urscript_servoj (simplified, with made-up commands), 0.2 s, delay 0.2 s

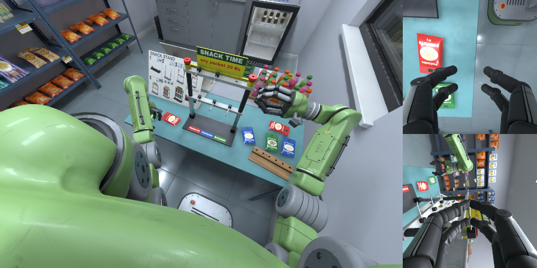R joints 10 -9 79 45 134 -122 -22, 517 -21 402, 2 100 -2, 4 2 100, 0, tips 19 -6 146, 18 7 146, -18 7 146, -18 -7 146. L joints 39 -18 84 42 53 -139 14, 405 463 123, 0 0 -100, -100 0 0, 45, tips 18 31 146, 18 -30 146, -18 -30 146, -18 30 146. Torso joints 671. Base. Camera 95 28 752, 47 21 -86, 40 -92 0
right: servoj([0.1717, -0.1643, 1.3708, 0.7923, 2.3404, -2.1224, -0.3767])
right: rq_move(255)
right: set_thumb([0.019, -0.006, 0.146])
right: set_index([0.018, 0.007, 0.146])
right: set_middle([-0.018, 0.007, 0.146])
right: set_ring([-0.018, -0.007, 0.146])
left: servoj([0.6885, -0.3156, 1.4748, 0.7334, 0.9263, -2.4206, 0.2402])
left: rq_move(163)
left: set_thumb([0.018, 0.031, 0.146])
left: set_index([0.018, -0.030, 0.146])
left: set_middle([-0.018, -0.030, 0.146])
left: set_ring([-0.018, 0.030, 0.146])
set_torso([0.671])
set_base([0.000, 0.000, 0.0000])

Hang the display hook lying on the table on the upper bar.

right: servoj([0.0388, -0.1984, 1.3776, 0.8571, 2.1979, -1.9457, -0.4368])
right: rq_move(254)
right: set_thumb([0.017, 0.015, 0.133])
right: set_index([0.020, -0.021, 0.129])
right: set_middle([-0.016, -0.024, 0.126])
right: set_ring([-0.016, 0.020, 0.130])
left: servoj([0.6884, -0.3147, 1.4742, 0.7328, 0.9263, -2.4203, 0.2403])
left: rq_move(164)
left: set_ring([-0.018, 0.029, 0.146])
set_base([0.000, 0.000, -0.0001])
